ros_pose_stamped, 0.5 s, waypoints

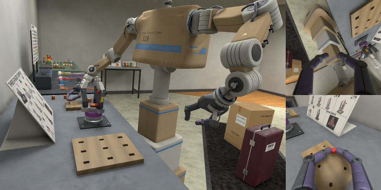R 397 -436 55, 76 48 -44, 53 -84 0, 10, tips 0 -13 146, 0 14 147. L 265 428 188, -19 -67 -72, 74 -57 34, 25, tips 0 21 146, 0 -20 147. Base. Camera 822 789 422, -63 -73 -24, -77 64 8
right_pose: {position: {x: 0.3969, y: -0.4360, z: 0.0554}, orientation: {x: -0.816, y: -0.238, z: -0.507, w: 0.145}}
right_gripper: {position: 0.0100}
right_thumb: {thumb_x: 0.0000, thumb_y: -0.0129, thumb_z: 0.1463}
right_index: {index_x: 0.0000, index_y: 0.0136, index_z: 0.1466}
left_pose: {position: {x: 0.2652, y: 0.4280, z: 0.1878}, orientation: {x: 0.856, y: 0.355, z: -0.232, w: 0.295}}
left_gripper: {position: 0.0248}
left_thumb: {thumb_x: 0.0000, thumb_y: 0.0210, thumb_z: 0.1464}
left_index: {index_x: 0.0000, index_y: -0.0204, index_z: 0.1467}
base: {forward: 0.0000, left: 0.0000, turn_left: 0.000}

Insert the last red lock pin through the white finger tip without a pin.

right_pose: {position: {x: 0.3956, y: -0.4219, z: 0.1054}, orientation: {x: -0.782, y: -0.277, z: -0.542, w: 0.131}}
right_gripper: {position: 0.0000}
right_thumb: {thumb_x: 0.0000, thumb_y: -0.0059, thumb_z: 0.1443}
right_index: {index_x: 0.0000, index_y: 0.0050, index_z: 0.1436}
left_pose: {position: {x: 0.2655, y: 0.4282, z: 0.1876}, orientation: {x: 0.857, y: 0.353, z: -0.230, w: 0.297}}
left_gripper: {position: 0.0256}
left_index: {index_x: 0.0000, index_y: -0.0203, index_z: 0.1467}
